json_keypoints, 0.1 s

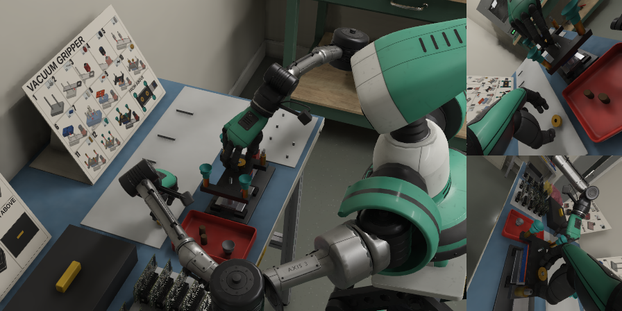R 436 -17 107, 15 -7 -99, 43 90 0, 34, tips 14 22 124, 24 72 125, 6 72 125, -10 40 63, -21 39 58. L 571 146 54, 16 -1 -99, 0 100 -1, 40, tips 15 -20 125, 24 -74 126, 6 -74 125, -10 -40 66, -21 -39 60. Base. Camera 28 1088 1169, 27 -70 -66, -93 -37 0
{"right": {"points": [418.0, -8.5, 225.0, 424.0, -42.0, 106.7, 447.6, 7.1, 106.6], "thumb": [13.8, 22.1, 123.9], "index": [24.3, 71.5, 125.1], "middle": [5.8, 71.6, 125.1], "ring": [-9.5, 40.1, 63.4], "little": [-21.2, 39.5, 57.5]}, "left": {"points": [551.3, 147.4, 172.5, 571.1, 176.1, 53.9, 570.8, 116.6, 54.3], "thumb": [15.2, -19.6, 124.6], "index": [23.6, -74.2, 125.6], "middle": [6.2, -74.2, 125.4], "ring": [-9.8, -40.2, 66.1], "little": [-21.5, -39.1, 59.6]}, "base": [0.0, 0.0, 0.000]}

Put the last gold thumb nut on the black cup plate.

{"right": {"points": [418.1, -8.5, 224.9, 424.1, -42.1, 106.7, 447.8, 7.2, 106.5], "thumb": [14.4, 21.9, 123.9], "index": [23.3, 71.5, 125.1], "middle": [5.8, 71.2, 125.1], "ring": [-9.5, 40.1, 66.3], "little": [-21.5, 39.2, 58.9]}, "left": {"points": [551.2, 147.3, 172.4, 571.0, 176.0, 53.8, 570.7, 116.5, 54.3], "thumb": [15.3, -19.4, 124.6], "index": [23.5, -73.7, 125.8], "middle": [6.2, -74.4, 125.4], "ring": [-9.9, -40.0, 65.3], "little": [-21.3, -39.1, 59.7]}, "base": [0.1, 0.1, 0.000]}
